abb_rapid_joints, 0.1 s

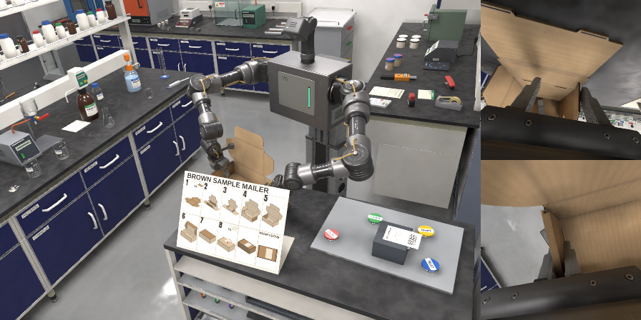R joints 95 12 -123 87 -67 26 -16, 471 -156 916, -35 -6 -94, 1 100 -6, 12. L joints 71 40 -93 97 -40 11 54, 514 112 917, 1 -70 -71, 100 0 0, 66. Torso joints 800. Base. Camera 1415 1117 1995, -53 -65 -54, -73 68 -9
T_ROB_R: MoveAbsJ [95.5,11.5,-123.1,87.1,-67.2,25.6,-15.6], vmax, fine, tool0;
T_ROB_R: g_MoveTo 11.6;
T_ROB_L: MoveAbsJ [71.2,40.5,-92.9,97.2,-40.2,10.8,53.6], vmax, fine, tool0;
T_ROB_L: g_MoveTo 66.5;
Set_torso [799.8];
Set_base [0.0,0.0,0.0];

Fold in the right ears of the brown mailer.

T_ROB_R: MoveAbsJ [94.9,10.3,-124.0,85.8,-67.7,25.5,-15.7], vmax, fine, tool0;
T_ROB_R: g_MoveTo 9.0;
T_ROB_L: MoveAbsJ [71.0,40.7,-92.9,98.1,-40.2,10.3,54.0], vmax, fine, tool0;
T_ROB_L: g_MoveTo 66.3;
